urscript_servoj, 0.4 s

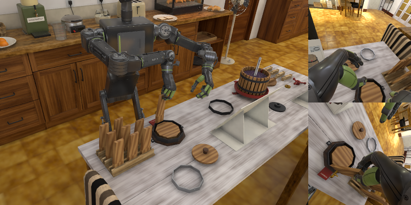R joints 86 -8 -95 97 63 -102 78, 355 96 965, -16 -41 -90, 92 27 -28, 7, tips 17 37 125, 22 60 122, 4 58 119, -10 40 66, -21 39 60. L joints 26 63 -22 117 74 -56 60, 476 221 1032, 1 -71 -71, -98 -13 12, 34, tips 15 -22 124, 24 -71 126, 7 -72 125, -10 -40 66, -21 -39 60. Torso joints 466. Base. Camera 1362 -444 1679, -75 36 -55, 41 91 4
servoj([1.4996, -0.1405, -1.6654, 1.6929, 1.1003, -1.7753, 1.3627]) # right
rq_move(236) # right
set_thumb([0.017, 0.037, 0.125]) # right
set_index([0.022, 0.060, 0.122]) # right
set_middle([0.004, 0.058, 0.119]) # right
set_ring([-0.010, 0.040, 0.066]) # right
set_little([-0.021, 0.039, 0.060]) # right
servoj([0.4569, 1.0981, -0.3788, 2.0341, 1.2969, -0.9793, 1.0454]) # left
rq_move(164) # left
set_thumb([0.015, -0.022, 0.124]) # left
set_index([0.024, -0.071, 0.126]) # left
set_middle([0.007, -0.072, 0.125]) # left
set_ring([-0.010, -0.040, 0.066]) # left
set_little([-0.021, -0.039, 0.060]) # left
set_torso([0.466])
set_base([0.000, 0.000, 0.0000])

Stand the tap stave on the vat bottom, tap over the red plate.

servoj([1.4898, -0.1449, -1.6722, 1.6758, 1.0949, -1.7733, 1.3699]) # right
rq_move(254) # right
set_thumb([0.018, 0.058, 0.117]) # right
set_index([0.021, 0.051, 0.119]) # right
set_middle([0.004, 0.052, 0.117]) # right
set_ring([-0.010, 0.040, 0.067]) # right
set_little([-0.021, 0.039, 0.059]) # right
set_index([0.023, -0.071, 0.125]) # left
set_ring([-0.010, -0.040, 0.067]) # left
set_base([0.000, 0.000, -0.0001])
